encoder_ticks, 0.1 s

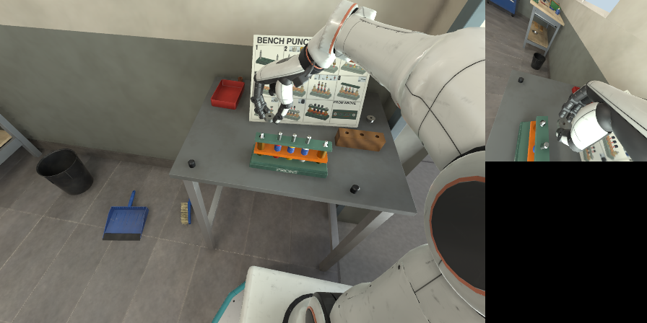R joints -9 -1 104 16 65 -82, 550 192 165, 1 0 -100, 52 85 0, 23, tips 21 43 176, 33 87 178, 8 87 178, -14 61 79, -31 59 72. Torso joints 376. Base. Camera 16 171 597, 62 12 -78, 19 -98 0
1949,2036,3232,2228,2792,1115,23,21,43,176,33,87,178,8,87,178,-14,61,79,-31,59,72,376,0,0,2048

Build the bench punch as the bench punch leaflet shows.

1922,1994,3280,2227,2771,1156,8,22,54,174,33,82,177,9,81,176,-14,62,79,-30,59,73,376,0,0,2048
